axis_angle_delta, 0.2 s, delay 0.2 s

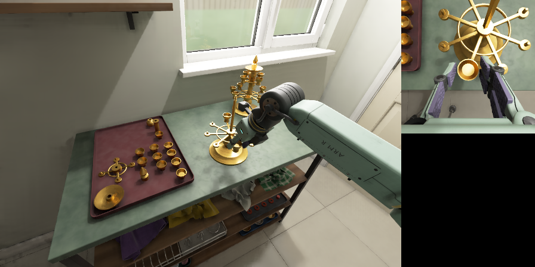R 679 -133 134, 44 19 -88, 40 -92 0, 44. Base. Camera 242 -1 520, 79 -1 -62, -1 -100 0

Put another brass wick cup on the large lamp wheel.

position: 0.0 0.0 1.6; rotation: -0.70 0.66 -0.27 0.1; gripper: 4.7
base: 0.0 0.0 0.0
